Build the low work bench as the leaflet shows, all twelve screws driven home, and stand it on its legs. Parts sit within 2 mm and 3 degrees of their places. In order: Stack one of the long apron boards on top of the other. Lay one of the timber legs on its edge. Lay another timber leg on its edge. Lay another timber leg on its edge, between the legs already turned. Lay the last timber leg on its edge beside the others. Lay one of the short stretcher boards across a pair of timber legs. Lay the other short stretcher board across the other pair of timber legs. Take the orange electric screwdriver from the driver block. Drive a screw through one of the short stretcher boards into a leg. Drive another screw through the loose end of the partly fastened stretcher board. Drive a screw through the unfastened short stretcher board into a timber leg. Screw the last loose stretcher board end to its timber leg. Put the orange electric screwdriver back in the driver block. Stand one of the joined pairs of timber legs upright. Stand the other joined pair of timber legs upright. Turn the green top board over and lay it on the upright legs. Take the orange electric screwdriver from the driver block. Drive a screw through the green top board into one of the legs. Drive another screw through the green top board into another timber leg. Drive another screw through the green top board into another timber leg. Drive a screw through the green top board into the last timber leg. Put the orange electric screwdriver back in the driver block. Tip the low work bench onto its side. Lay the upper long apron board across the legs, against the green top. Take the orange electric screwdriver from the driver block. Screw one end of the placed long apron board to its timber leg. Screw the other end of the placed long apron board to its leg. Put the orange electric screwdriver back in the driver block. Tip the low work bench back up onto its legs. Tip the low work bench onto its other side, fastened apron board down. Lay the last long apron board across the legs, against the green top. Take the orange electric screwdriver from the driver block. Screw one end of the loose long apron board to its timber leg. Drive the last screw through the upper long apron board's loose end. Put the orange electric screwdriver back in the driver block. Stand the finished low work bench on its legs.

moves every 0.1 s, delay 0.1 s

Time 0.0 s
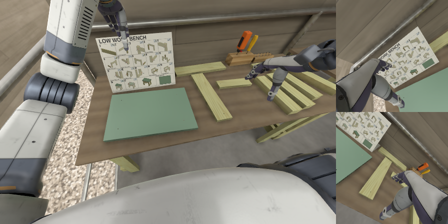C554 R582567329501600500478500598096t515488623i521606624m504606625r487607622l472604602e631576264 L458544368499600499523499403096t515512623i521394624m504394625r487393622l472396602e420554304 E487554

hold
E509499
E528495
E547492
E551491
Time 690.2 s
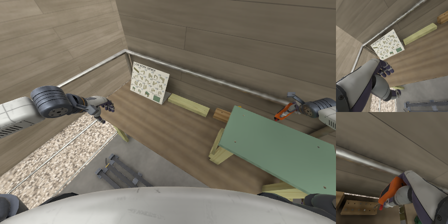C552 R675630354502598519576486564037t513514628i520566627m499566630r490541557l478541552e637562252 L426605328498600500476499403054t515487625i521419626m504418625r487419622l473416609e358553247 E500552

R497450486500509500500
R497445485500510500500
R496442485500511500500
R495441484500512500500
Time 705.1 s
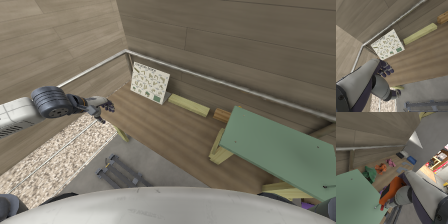C552 R654588260519598511596484477037t510514628i520566627m500567631r490541557l478541552e616530177 L427605328499600500476500403054t515487625i521419626m504418625r487419622l473416609e360554248 E500552

hold
hold
R503514500
hold
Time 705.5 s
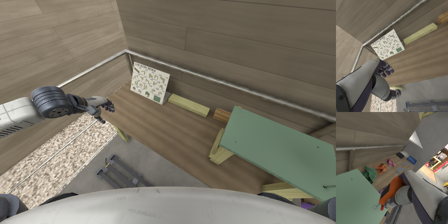C552 R654588259519598511596484477037t510514628i520566627m500567631r490541557l478541552e616530177 L427605328499600500476500403054t515487625i521419626m504418625r487419622l473416609e360554248 E500552

hold
R502514500
hold
R502514500
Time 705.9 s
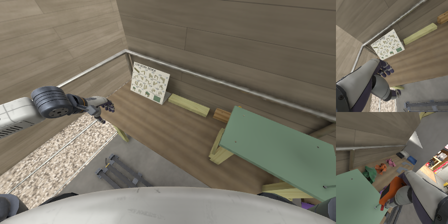C552 R654589260519598511596484477037t510514628i520565627m500567631r490541557l478541552e616530177 L427605328499600500476500403054t515487625i521419626m504418625r487419622l473416609e360554248 E500552

R502514500
R502515500
hold
hold
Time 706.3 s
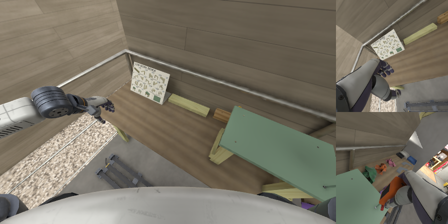C552 R654589260519598511596484477037t510514628i520565627m500567631r490541557l478541552e617530178 L427605328499600500476500403054t515487625i521419626m504418625r487419622l473416609e360554248 E500552

hold
R502515499
hold
R502515499
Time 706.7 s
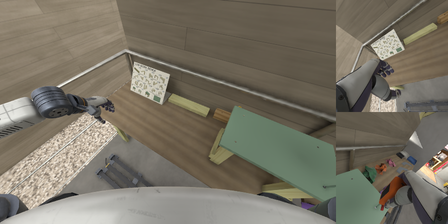C552 R654589260519598511596484477037t510514628i520565627m500567631r490541557l478541552e617530178 L427605328499600500476500403054t515487625i521419626m504418625r487419622l473416609e360554248 E500552

hold
R503516499
hold
hold
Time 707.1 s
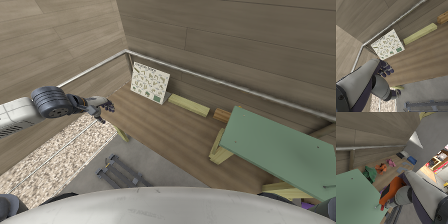C552 R654589260519598511596484478037t510514627i521565627m500567631r490541557l478541552e617530178 L427605328499600500476500403054t515487625i521419626m504418625r487419622l473416609e360554248 E500552

hold
R503518499
R503520499
hold
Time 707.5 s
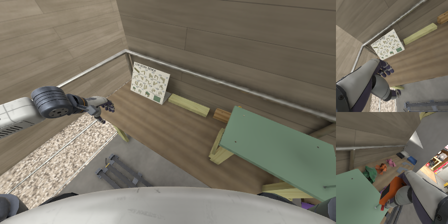C552 R654590260519598511596484478037t509514627i521565627m500567631r490541557l478541552e616530177 L427605328499600500476500403054t515487625i521419626m504418625r487419622l473416609e360554248 E500552

hold
hold
hold
hold
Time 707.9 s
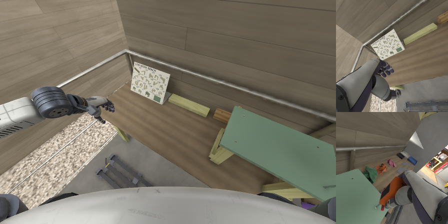C552 R654590260519597511596483478037t509514627i521565627m500567631r490541557l478541552e617530177 L427606328499600500476500403054t515487625i521419626m504418625r487419622l473416609e361554248 E500552

R503514499
R504508500
R504502500e504503504
R503497500
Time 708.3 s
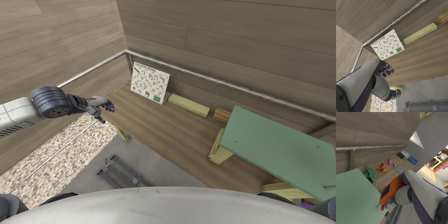C552 R654589260519598511596484478037t509514627i521565627m500567631r490541557l478541552e616530177 L427605328499600500476500403054t515487625i521419626m504418625r487419622l473416609e360554248 E500552

R501494499
R499491499t502524499
R499490500m502485495
R500489502t501525499
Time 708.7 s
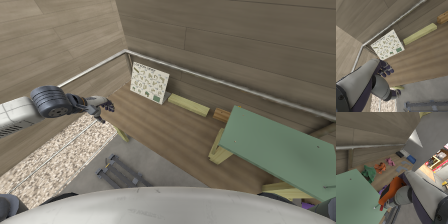C552 R653587259517598509596485476038t511513628i520565627m499566631r490541557l478541552e615530177 L426605328498600500476499403054t515487625i521419626m504418625r487419622l473416609e359554248 E500552

R504488507501501500500
R507487512m504484496
R513489521
R517491527
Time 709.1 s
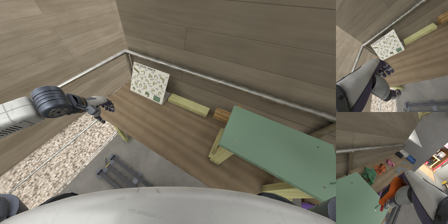C552 R655582263517598510596485475038t511512627i520565627m498566631r490541557l478541552e617530179 L427605328498600500476499403054t515487625i521419626m504418625r487419622l473416609e359554248 E500552

R519493530
R518495528
R512497521
R507498514
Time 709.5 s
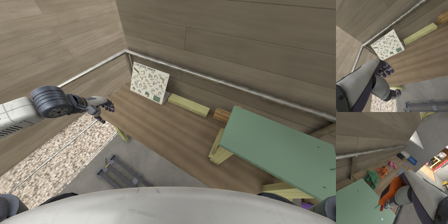C552 R663580274517598510596486475038t511512628i520565627m499565632r490541557l478541552e625530189 L426605328498600500476499403054t515487625i521419626m504418625r487419622l473416609e359554247 E500552

R502498506
hold
hold
hold
